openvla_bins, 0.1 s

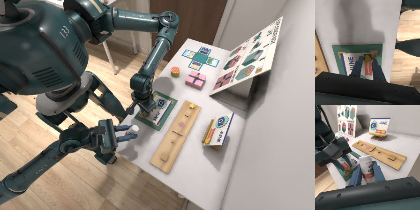R -97 106 563, 86 -4 51, 34 79 -51, 29. L -58 35 693, 2 54 84, -70 -59 39, 26. Base. Camera 634, -2 -54 -84

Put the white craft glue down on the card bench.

128 128 128 128 128 128 63 128 128 128 128 128 128 52 128 128 128
